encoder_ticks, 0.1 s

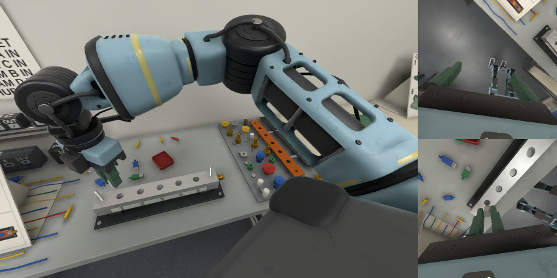R joints 140 14 -105 88 -69 82 -47, 510 -27 127, -1 0 -100, -89 -46 1, 16. L joints 149 58 -82 112 119 -114 61, 399 291 291, 0 0 -100, 0 -100 0, 110. Torso joints 379. Base. Head -40 40. Camera 189 -54 441, 59 -49 -64, -64 -77 0
3640,2206,852,3052,1264,2976,1510,16,3738,2708,1116,3319,3399,755,2743,110,379,0,0,2048,1594,2503

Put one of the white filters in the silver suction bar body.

3620,2205,842,3062,1243,2954,1521,9,3738,2708,1116,3319,3399,755,2743,110,379,0,0,2048,1595,2503
